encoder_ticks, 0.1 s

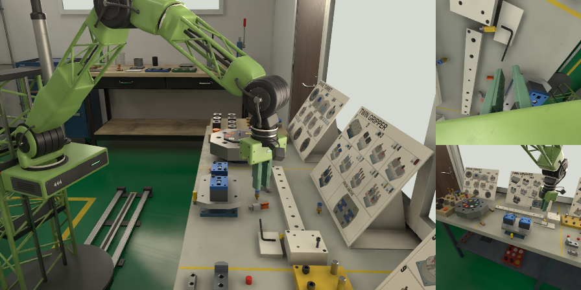R joints 8 44 78 0 59 27, 973 -131 132, -1 0 -100, -58 -81 0, 16. Torso joints 580. Camera 1154 -875 535, -35 87 -35, 93 37 0
2141,2545,2937,2050,2719,2358,16,580

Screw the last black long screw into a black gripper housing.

2147,2581,2867,2049,2747,2159,16,580
